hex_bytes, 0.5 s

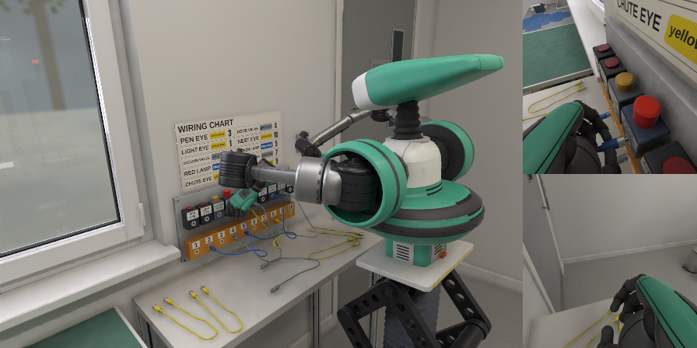R 238 384 1276, -6 85 53, 99 0 10, 10, tips 17 29 106, 17 65 108, 6 43 74, -10 40 66, -21 39 59. L -121 471 1144, -21 88 42, 74 -14 66, 1, tips 17 -34 106, 18 -57 108, 7 -45 62, -10 -43 56, -22 -42 51. Base. Camera 666, -1 27 96, 100 5 0

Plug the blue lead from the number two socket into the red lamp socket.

800800800800800800E368008008008008008008008008008008008008008008008267FB815800800800FFF7F47FE7FF800800800800800800800800800800800800800800800
